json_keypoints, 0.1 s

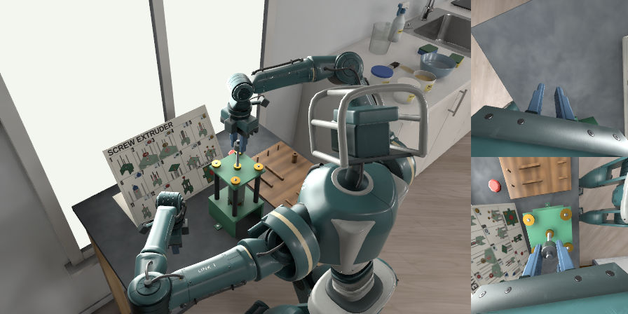R 380 68 331, 1 -1 -100, -100 -8 0, 27. L 352 341 84, 1 0 -100, 84 -54 1, 22. Base. Camera -268 654 1090, 55 -49 -68, -65 -76 2
{"right": {"points": [379.2, 69.4, 450.8, 403.3, 70.2, 330.9, 356.4, 66.3, 330.7]}, "left": {"points": [350.3, 340.8, 204.3, 369.5, 329.3, 84.6, 334.4, 352.0, 84.1]}, "base": [0.0, 0.0, 0.000]}

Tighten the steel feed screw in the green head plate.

{"right": {"points": [378.1, 69.2, 451.8, 389.9, 69.1, 332.0, 369.9, 67.4, 331.7]}, "left": {"points": [350.2, 340.5, 204.5, 369.4, 329.0, 84.8, 334.3, 351.7, 84.2]}, "base": [0.0, 0.2, 0.000]}
